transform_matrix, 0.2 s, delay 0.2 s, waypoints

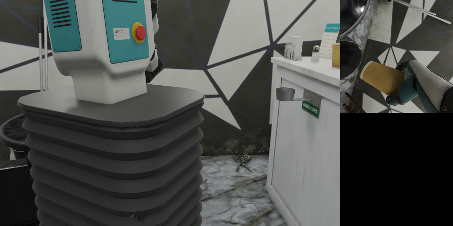R 468 -700 926, -36 -81 -47, 93 -34 -12, 75, tips 15 2 125, 23 90 126, 6 93 125, -10 42 58, -22 41 53. Base. Camera -518 528 1119, 51 -81 -29, -85 -53 -1
matrix: 0.063 0.932 -0.357 0.468 0.482 -0.341 -0.807 -0.700 -0.874 -0.121 -0.471 0.926; gripper: 0.075; thumb: 0.015 0.002 0.125; index: 0.023 0.090 0.126; middle: 0.006 0.093 0.125; ring: -0.010 0.042 0.058; little: -0.022 0.041 0.053
base: 0.000 0.000 0.000

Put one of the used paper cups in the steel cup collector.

matrix: 0.105 0.908 -0.405 0.431 0.260 -0.418 -0.870 -0.762 -0.960 -0.014 -0.280 0.937; gripper: 0.059; thumb: 0.016 0.007 0.125; index: 0.023 0.086 0.126; middle: 0.006 0.090 0.125; ring: -0.011 0.042 0.059; little: -0.021 0.040 0.054
